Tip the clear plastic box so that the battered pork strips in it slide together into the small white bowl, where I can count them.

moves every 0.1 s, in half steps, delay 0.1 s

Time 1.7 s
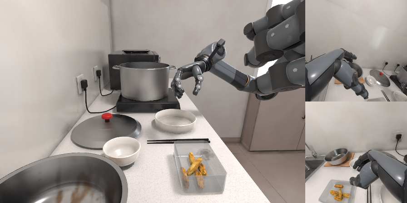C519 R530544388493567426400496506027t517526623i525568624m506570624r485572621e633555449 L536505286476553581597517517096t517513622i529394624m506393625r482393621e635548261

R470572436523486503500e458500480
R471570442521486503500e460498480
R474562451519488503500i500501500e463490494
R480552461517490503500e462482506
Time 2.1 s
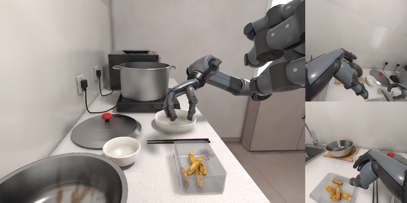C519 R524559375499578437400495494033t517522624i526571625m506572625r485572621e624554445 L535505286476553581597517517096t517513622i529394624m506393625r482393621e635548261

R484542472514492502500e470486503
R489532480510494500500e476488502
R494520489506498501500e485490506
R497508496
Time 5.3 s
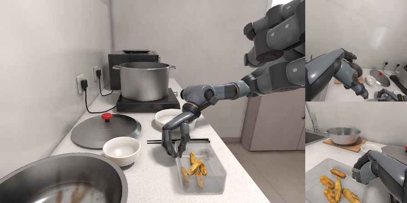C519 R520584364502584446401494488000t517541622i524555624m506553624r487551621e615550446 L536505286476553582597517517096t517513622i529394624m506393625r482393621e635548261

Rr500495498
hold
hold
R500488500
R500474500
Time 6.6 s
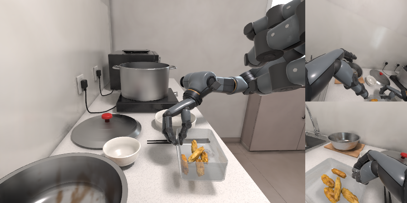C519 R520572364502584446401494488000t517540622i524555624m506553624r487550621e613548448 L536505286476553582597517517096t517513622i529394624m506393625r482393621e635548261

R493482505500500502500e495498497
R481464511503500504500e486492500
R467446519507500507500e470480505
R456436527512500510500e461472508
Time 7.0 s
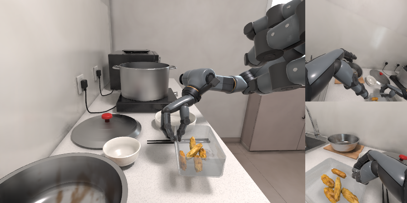C519 R518569365500584446401493488000t517540622i524555624m506553624r487550621e611547448 L536505286476553582597517517096t517513622i529394624m506393625r482393621e635548261

R444430531514500514500e454464505
R435432537519500515500e452460503
R429434537521502517500e448452504
R425438538525502518500e446436515
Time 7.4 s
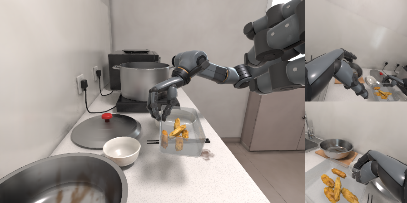C519 R506555372492590456402485486000t517540622i524555624m506553624r487549621e602540449 L535505286476553582597517517096t517513622i529394624m506393625r482393621e635548261

R425446538527504520500e448432514
R429452537529506520500e454428513
R433460535529508520500e457422511
R434464533529508520500e460422504
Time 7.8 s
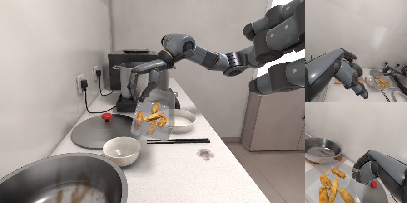C519 R490543381478595476405474484000t517540622i524555624m506553624r487549621e590525452 L535505286476553582597517517096t517513622i529394624m506393625r482393621e635548261

R440474528531508519500e467436495
R445480523531506519500e470448489
R450488518531506519500e471450484
R454492515531506519500t502524489i499485494r500497499e473452480
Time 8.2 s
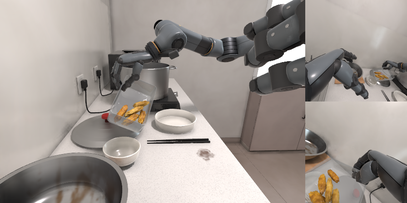C519 R475538388464593500408464482000t517540622i524555624m506552624r487549621e582511451 L536505286476553582597517517096t517513622i529394624m506393625r482393621e635548261

R459498512531504517500e476458477
R467502507528504514500e480466475
R474504504524504512500e482474475
R480506503520502511500t503525488m500492495r500498499e487474482
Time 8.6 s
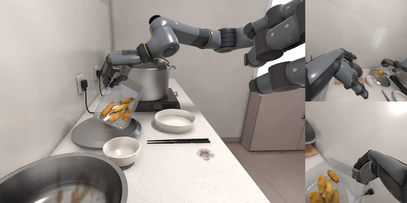C519 R466537391453585522413458476000t517540622i524555624m506552624r487549621e577501446 L535505286476553582597517517096t517513622i529394624m506393625r482393621e635548261

R488506502515500508500e490482485
R492502499511502506500e494488489
Re497494492
R500500500
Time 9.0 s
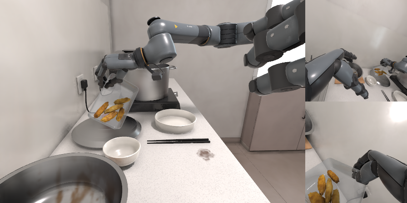C519 R462538392447578533415455472000t517540622i524555624m506552623r487549621e575497442 L535505286476553582597517517096t517513622i529394624m506393625r482393621e635548261

hold
hold
R503498493507498503500
R507498483511498506500e495492491
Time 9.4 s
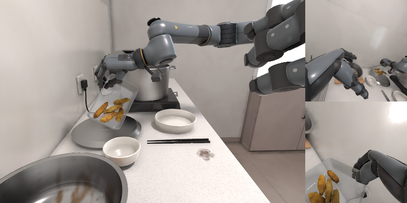C519 R462538392447578533415455472000t517540622i524555624m506552623r487549621e575497442 L536505286476553582597517517096t517513622i529394624m506393625r482393621e635548261

R514500472516498510500e486456478
R517504467522498513500e480424463
R519502467525498514500e482418448
R519502467526498514500e486428437
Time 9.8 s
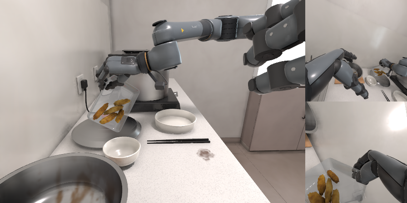C519 R464539387441569541419453464000t517540622i524555624m506552623r487549621e572488438 L535505287476553581597517517096t517513622i529394624m506393625r482393621e635548262

R517500469524498512500e487444431
R518502471522500511500e492462434
R516502471522500511500e495478442
R514502472522500511500e498486446
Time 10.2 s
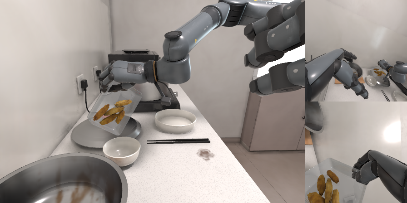C519 R468539380434554552425452454000t517540622i524555624m506552623r487549621e570476424 L535505286476553582597517517096t517513622i529394624m506393625r482393621e635548261

R514502472522498511500e498492446
R516500471522498509500e500492449
R516500473522500509500e501498453
R514502474522500511500e503504453
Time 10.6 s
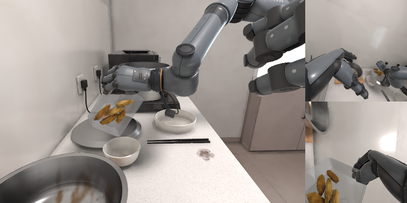C519 R471539374429540558429454446000t517540622i524555624m506552623r487549621e569474413 L535505286476553582597517517096t517513622i529394624m506393625r482393621e635548261

R514504472522498511500e503508453
R516504471522498511500e505508453
R517504469524500512500e508510450
R517508469526500512500e508518450
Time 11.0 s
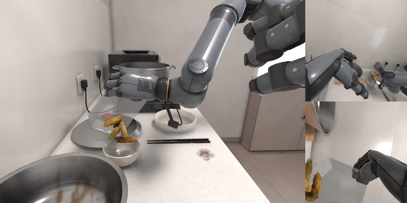C519 R474539368426524563434458438000t517540622i524555624m506552623r487549621e570475403 L535505286476553582597517517096t517513622i529394624m506393625r482393621e635548261

R517508467528498512500e510520448
R517508467528498514500e512524449
R517506467528498514500e513526451
R517508469528498514500e514528457
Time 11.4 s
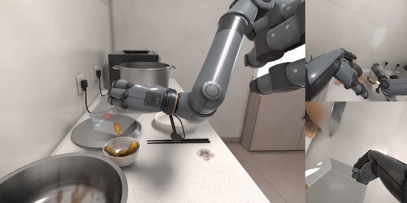C519 R477540361424503565438466429000t517540622i524555624m506552623r487549621e572479392 L536505286476553582597517517096t517513622i529394624m506393625r482393621e635548261

R514508475524500512500e514528463
R511508480520500509500e510526472
R508506485515500508500e509520478
R506506489513498506500e508516485
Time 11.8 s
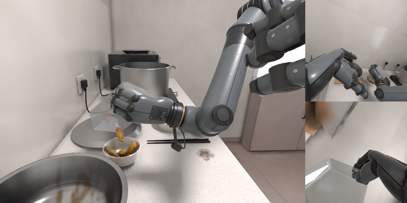C519 R480541355424484563441474423000t517540622i524555624m506552623r487549621e575485384 L536505286476553582597517517096t517513622i529394624m506393625r482393621e635548261

Re503506493
R502500498502500500500t502524489i499484492m500492496
hold
hold
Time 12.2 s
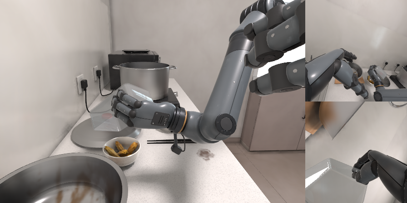C519 R481542354424479562443477421000t517540622i524555624m506552624r487550621e576487381 L536505286476553582597517517096t517513622i529394624m506393625r482393621e634548261

R497492509493500497500
R494482515487500494500
R490472524480500489500
R487468530474500488500
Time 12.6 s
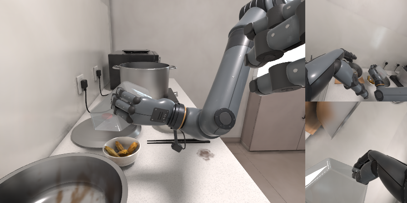C519 R480540355424484562442475423000t517540622i524555624m506553624r487550621e575484383 L535505286476553582597517517096t517513622i529394624m506393625r482393621e634548261

R483466535470500487500
R482472539469500483500
R478476542467500483500
R478482542467500483500
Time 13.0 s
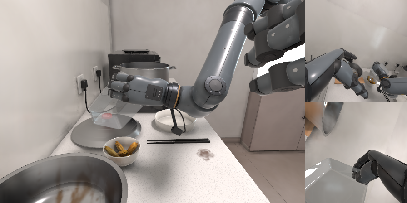C519 R477534363423506564439466429000t517540622i524555624m506553624r487550621e573472391 L536505286476553582597517517096t517513622i529394624m506393625r482393621e634548261

R479488544467500483500
R479492546467500483500
R477496546467500483500i499485493r500497498
R477498546467500483500
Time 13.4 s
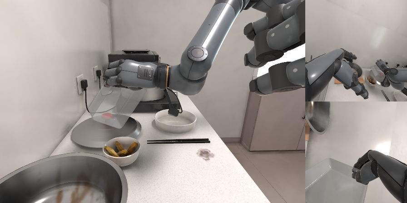C519 R472532372426531559433457439000t517540622i524555624m506553624r487550621e572464403 L536505286476553582597517517096t517513622i529394624m506393625r482393621e634548261

R477502548467500483500
R477506548467500483500r500496498
R479506546467500485500
R481506544467498485500
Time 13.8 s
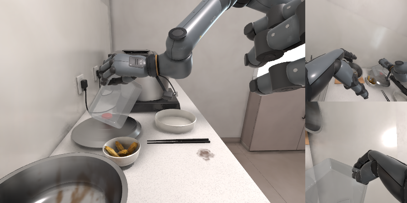C519 R466534383432557547427452452000t517540622i524555624m506553624r487550620e573462417 L536505286476553582597517517096t517513622i529394624m506393625r482393621e634548261

R486506539467498483500
R495502531467498483500
R509498519467498483500
R522498509467498483500
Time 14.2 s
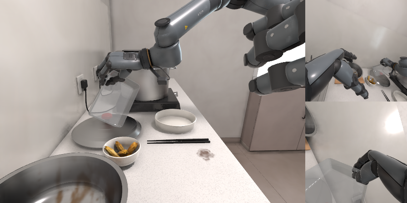C519 R464536389439573532422451462000t517540622i524555624m506553624r487550620e574461425 L535505286476553582597517517096t517513622i529394624m506393625r482393621e634548261

R532498497467496483500
R539502492467496483500
R545508489467496483500
R550514484467494481500
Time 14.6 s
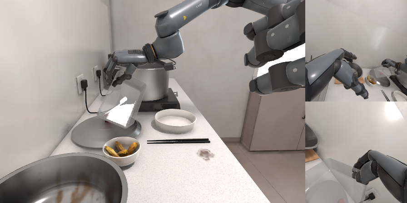C519 R471536389449585511416453472000t517540622i524555624m506553624r487550620e577458435 L536505286476553582597517517096t517513622i529394624m506393625r482393621e634548261

R553520479469492481500
R557526477469494481500
R563534474469494481500
R568538469469492481500
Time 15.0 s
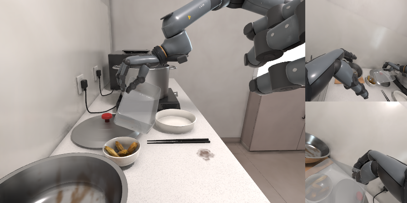C519 R483540384461591487411459480000t517540622i524555624m506553624r487550620e581459444 L536505286476553582597517517096t517513622i529394624m506393625r482393621e634548261

R570544467471492480500
R571550465470492478500
R571556465470492478500
R571562465472492476500
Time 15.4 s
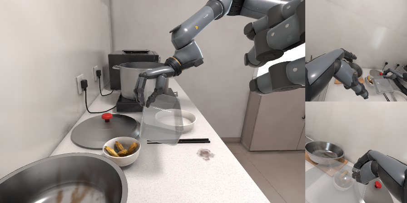C519 R499550375476590464407469483000t517540622i524555624m506553624r487550620e583465452 L536505286476553582597517517096t517513622i529394624m506393625r482393621e634548261

R569568463476492475500
R563572466480492477500
R552576472484494478500
R539576478487496482500
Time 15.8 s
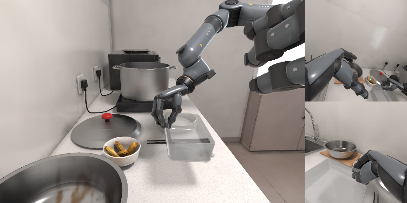C519 R514564367495585447403483482000t517540622i524555624m506553624r487550620e582477456 L536505286476553582597517517096t517513622i529394624m506393625r482393621e634548261

R524568488494496487500
R510554496498498490500
R502540502
R500530502500500498500
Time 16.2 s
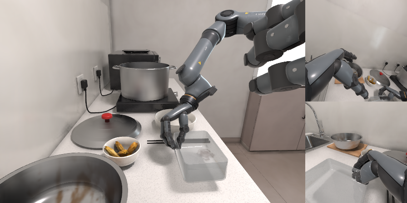C519 R520578364505582443402492480000t517540622i524555624m506553624r487550620e580486453 L535505286476553581597517517096t517513622i529394624m506393625r482393621e634548261

R500520502t503523489i499484493
R500514500
R500508500
hold
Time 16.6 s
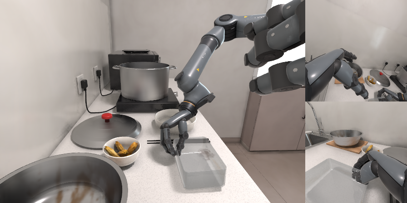C519 R521584364506582442402493480000t517540622i524555624m506553624r487550620e579490453 L536505286476553582597517517096t517513622i529394624m506393625r482393621e634548261

hold
hold
Rt502512496i499492497m500496498r500498499
Rt500501500i500499500m500499500r500499500
Rt500499500i500501500m500501500r500501500
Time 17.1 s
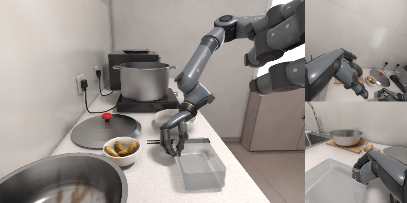C519 R520584364506582442402493480000t517540622i524555624m506553624r487550620e579490453 L536505286476553582597517517096t517513622i529394624m506393625r482393621e634548261

Rt500499500i500502500m500502500r500502500
Rt500499499m500503499r500503500
Rt500498500i500503500m500503500r500503500
Rt500498499r500503500
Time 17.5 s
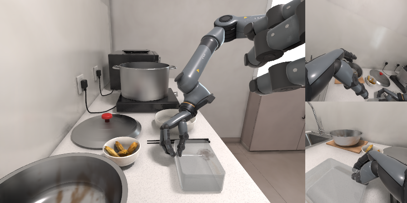C519 R520584364506582442402493480002t517537623i524558624m506555624r487551620e579490453 L536505286476553582597517517096t517513622i529394624m506393625r482393621e634548261

Rt500499500i500501500m500502501r500503500
R500494502t500494500i500505500m500507500r499508500
R501484506t500488501i501511500m500513500r499514500
R500470510i501509500
